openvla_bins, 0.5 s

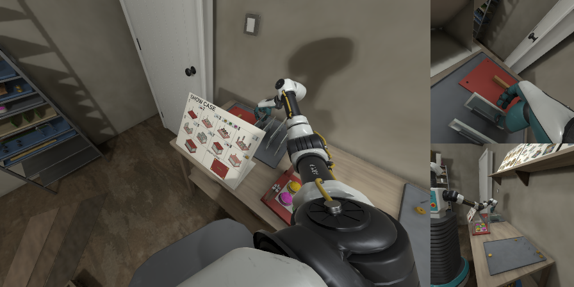R 259 -143 818, -1 65 76, -77 -49 41, 15, tips 15 32 124, 23 62 125, 6 63 125, -10 40 65, -21 39 59. Base. Camera 637, 1 -65 -76

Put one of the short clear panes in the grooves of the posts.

128 131 132 128 128 128 17 128 132 128 128 124 128 128 125 127 128 128 127 129 128 128 128 128 128
